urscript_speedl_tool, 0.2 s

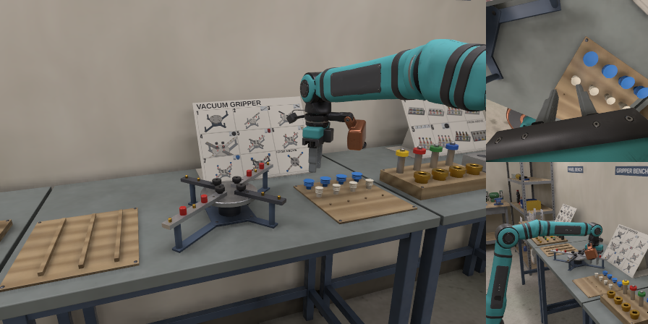R 203 309 914, 0 100 -1, 49 1 87, 35. Camera 412, -1 30 95, 100 2 0

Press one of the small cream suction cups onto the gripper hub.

speedl(in_tool([-0.015, 0.041, 0.134, -0.01, 0.00, 0.07]), a=5)
rq_move(175)
